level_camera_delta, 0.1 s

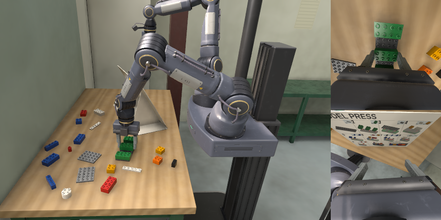R -77 278 1300, 0 100 0, -53 -1 85, 110. L -149 611 881, 0 100 0, 99 0 -11, 62. Base. Camera 1439, 2 43 90, 100 -4 0

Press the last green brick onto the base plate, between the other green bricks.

R500500500 L500505500500500500490 B500500500
